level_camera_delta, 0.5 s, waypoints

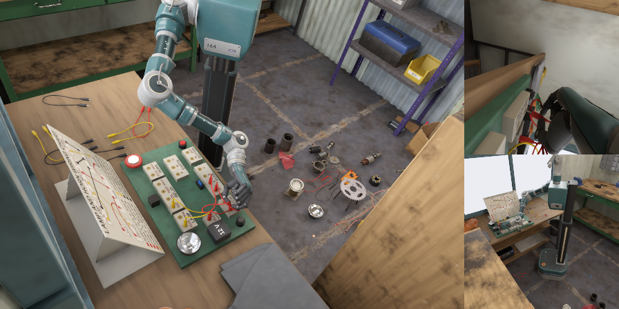R 120 935 612, -50 44 -75, 80 -9 -59, 0, tips 17 36 106, 19 56 108, 7 45 62, -10 43 55, -22 42 50. Base. Camera 1791, 10 74 67, 99 -14 0

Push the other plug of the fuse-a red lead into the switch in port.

R498502501t502511494i502490494m500500500r500500501l500500500 B500500500
